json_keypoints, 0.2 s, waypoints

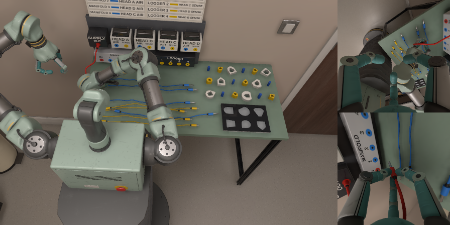R 540 119 953, 74 -6 -67, -53 56 -64, 9, tips 0 -14 146, 11 6 146, -10 5 144. L 399 259 1158, 0 -17 -99, 100 0 0, 44, tips 0 30 133, 26 -15 133, -26 -15 132. Base. Camera -339 -192 2035, 53 -2 -85, 3 -100 5
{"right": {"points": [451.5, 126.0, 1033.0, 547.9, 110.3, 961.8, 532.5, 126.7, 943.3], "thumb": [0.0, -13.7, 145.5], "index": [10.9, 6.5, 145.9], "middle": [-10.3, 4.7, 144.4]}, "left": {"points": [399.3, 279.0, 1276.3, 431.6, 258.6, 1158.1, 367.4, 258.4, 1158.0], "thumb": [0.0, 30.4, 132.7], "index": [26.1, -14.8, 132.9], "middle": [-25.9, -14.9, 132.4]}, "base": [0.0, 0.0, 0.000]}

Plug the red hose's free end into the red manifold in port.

{"right": {"points": [454.8, 130.7, 1014.2, 559.8, 120.5, 956.2, 550.3, 129.4, 941.0], "thumb": [0.0, -1.2, 139.3], "index": [-7.8, -4.5, 133.1], "middle": [4.8, -2.6, 134.6]}, "left": {"points": [399.8, 279.3, 1277.1, 432.3, 258.8, 1158.9, 367.4, 258.7, 1158.9], "thumb": [0.0, 30.3, 132.7], "index": [27.0, -15.6, 132.9], "middle": [-26.0, -14.7, 132.3]}, "base": [0.2, 0.1, 0.000]}
